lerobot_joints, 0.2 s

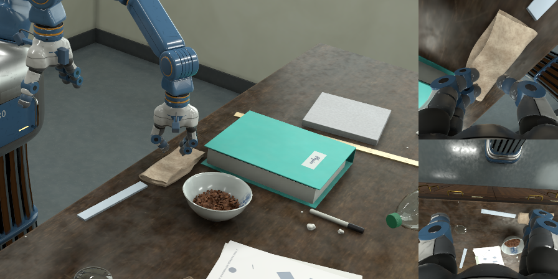R joints -13 26 -8 95 -19 62 -75, 486 -174 1169, 0 0 -100, 0 100 0, 115, tips 0 -72 116, 15 70 117, -15 70 117. L joints -2 71 7 54 -32 61 58, 633 107 965, 2 2 -100, -80 -59 -3, 24, tips 0 24 116, 15 -22 117, -16 -23 117. Torso joints 291. Camera 1430 -1161 1833, -42 76 -49, 84 53 10
{"right_j1.pos": -13.0, "right_j2.pos": 26.3, "right_j3.pos": -7.8, "right_j4.pos": 95.5, "right_j5.pos": -18.8, "right_j6.pos": 61.9, "right_j7.pos": -74.7, "right_grip.pos": 100, "right_thumb_x.pos": 0.0, "right_thumb_y.pos": -71.6, "right_thumb_z.pos": 115.8, "right_index_x.pos": 15.3, "right_index_y.pos": 70.4, "right_index_z.pos": 117.4, "right_middle_x.pos": -15.3, "right_middle_y.pos": 70.4, "right_middle_z.pos": 117.4, "left_j1.pos": -2.2, "left_j2.pos": 70.5, "left_j3.pos": 6.7, "left_j4.pos": 53.6, "left_j5.pos": -31.9, "left_j6.pos": 60.7, "left_j7.pos": 57.7, "left_grip.pos": 21, "left_thumb_x.pos": 0.0, "left_thumb_y.pos": 24.3, "left_thumb_z.pos": 115.6, "left_index_x.pos": 15.2, "left_index_y.pos": -22.2, "left_index_z.pos": 116.9, "left_middle_x.pos": -15.6, "left_middle_y.pos": -22.8, "left_middle_z.pos": 117.1, "t1.pos": 291.0}

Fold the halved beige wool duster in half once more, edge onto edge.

{"right_j1.pos": -13.0, "right_j2.pos": 26.3, "right_j3.pos": -7.8, "right_j4.pos": 95.5, "right_j5.pos": -18.8, "right_j6.pos": 61.9, "right_j7.pos": -74.7, "right_grip.pos": 100, "right_thumb_x.pos": 0.0, "right_thumb_y.pos": -71.6, "right_thumb_z.pos": 115.8, "right_index_x.pos": 15.3, "right_index_y.pos": 70.4, "right_index_z.pos": 117.4, "right_middle_x.pos": -15.3, "right_middle_y.pos": 70.4, "right_middle_z.pos": 117.4, "left_j1.pos": -2.9, "left_j2.pos": 72.0, "left_j3.pos": 4.6, "left_j4.pos": 52.7, "left_j5.pos": -30.4, "left_j6.pos": 59.5, "left_j7.pos": 66.0, "left_grip.pos": 23, "left_thumb_x.pos": 0.0, "left_thumb_y.pos": 25.1, "left_thumb_z.pos": 116.2, "left_index_x.pos": 15.2, "left_index_y.pos": -23.2, "left_index_z.pos": 117.4, "left_middle_x.pos": -15.6, "left_middle_y.pos": -24.0, "left_middle_z.pos": 117.6, "t1.pos": 291.0}
